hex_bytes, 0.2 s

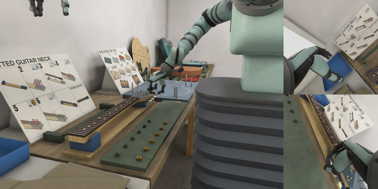R 65 265 1078, 0 100 0, -99 0 -15, 6, tips 15 25 91, 16 48 92, 5 38 54. L -226 -61 631, 0 100 0, 94 0 -34, 70, tips 12 2 105, 18 -80 105, 3 -81 105. Base. Camera 329, 0 24 97, 100 0 0

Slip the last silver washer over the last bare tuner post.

74482E7F5800800800FFF800800800800800800800800800800800800800800800224800800800800800800800800800800800800
